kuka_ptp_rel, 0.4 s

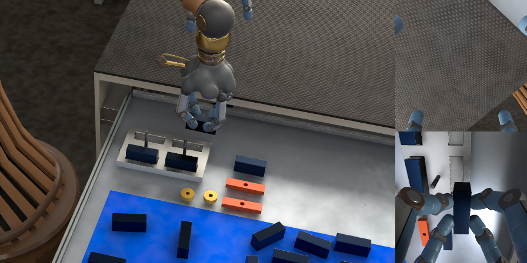R joints -49 87 101 85 92 79 90, 757 -137 108, -1 0 -100, 60 80 -1, 31, tips 0 -25 178, 25 3 177, 2 26 177, -24 -2 177. L joints 33 113 -104 102 -70 72 -26, 671 94 276, 0 0 -100, 0 -100 0, 195, tips 0 110 179, 110 0 179, 0 -110 179, -110 0 179. Torso joints 432. Camera 1051 -1281 1147, -19 71 -68, 94 33 8

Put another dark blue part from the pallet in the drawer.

R: PTP_REL {A1 5.49, A2 -0.87, A3 -0.80, A4 -13.37, A5 -1.66, A6 0.24, A7 8.00}
R: GRIP(15.8)
R: SET_middle({middle_x -1.1, middle_y 0.0, middle_z -0.9})
L: PTP_REL {A1 0.04, A2 0.03, A3 0.02, A4 0.07, A5 0.00, A6 -0.02, A7 0.03}
